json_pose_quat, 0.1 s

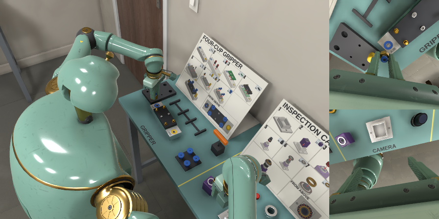R 375 -333 996, -1 0 -100, 0 -100 0, 110. L 474 297 886, 0 0 -100, -87 -48 0, 22. Base. Camera 30 -563 1828, 34 59 -73, 87 -50 0
{"right": {"position": [0.375, -0.333, 0.996], "rotation": [0.001, -1.000, 0.000, 0.007], "gripper": 0.110}, "left": {"position": [0.474, 0.297, 0.886], "rotation": [0.001, -0.862, 0.508, -0.001], "gripper": 0.022}, "base": [0.000, 0.000, 0.000]}

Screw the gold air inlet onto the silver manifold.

{"left": {"position": [0.473, 0.285, 0.880], "rotation": [0.001, -0.945, 0.328, -0.001], "gripper": 0.000}}
